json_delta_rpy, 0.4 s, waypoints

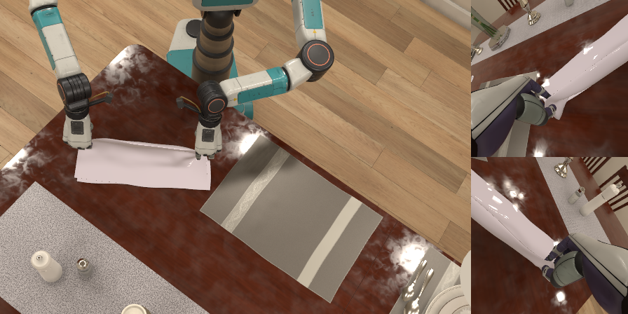R 464 -472 73, -28 4 -96, 95 -16 -28, 0, tips 17 44 120, 21 60 122, 4 51 124, -13 51 120, -28 60 108. L 522 -143 71, -27 5 -96, -95 17 28, 0, tips 19 -52 119, 21 -82 124, 4 -48 123, -12 -62 120, -27 -63 108. Camera 1191 -333 1557, -38 18 -91, 17 98 12

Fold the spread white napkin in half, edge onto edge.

{"right": {"position": {"x": -7.6, "y": 1.8, "z": -8.8}, "rotation": {"roll": -0.1, "pitch": -1.1, "yaw": 0.0}, "thumb": {"thumb_x": -1.1, "thumb_y": 5.6, "thumb_z": -2.8}, "index": {"index_x": -0.1, "index_y": -1.1, "index_z": -0.3}, "middle": {"middle_x": 0.4, "middle_y": -4.2, "middle_z": -2.2}, "little": {"little_x": 0.0, "little_y": 0.2, "little_z": 0.0}}, "left": {"position": {"x": -7.6, "y": 1.9, "z": -8.6}, "rotation": {"roll": 0.0, "pitch": -1.4, "yaw": 0.1}, "thumb": {"thumb_x": -2.7, "thumb_y": -3.0, "thumb_z": -1.4}, "index": {"index_x": -0.1, "index_y": -0.2, "index_z": 0.2}, "middle": {"middle_x": 0.5, "middle_y": 4.2, "middle_z": -2.1}, "little": {"little_x": 0.0, "little_y": -0.2, "little_z": -0.1}}}
